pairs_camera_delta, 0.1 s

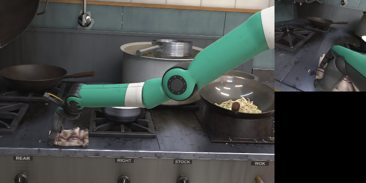R -323 173 1531, -43 87 25, -5 -30 95, 28, tips 23 25 153, 22 93 155, 9 54 90. Camera 1442, 6 -96 -29

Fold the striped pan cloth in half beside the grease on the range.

position x=+1 y=+3 z=+0 rotation rx=+0.1 ry=+0.0 rz=-0.2 grip=+2 thumb thumb_x=-2 thumb_y=-3 thumb_z=+1 index index_x=+0 index_y=+1 index_z=+0 middle middle_x=+0 middle_y=+0 middle_z=+2
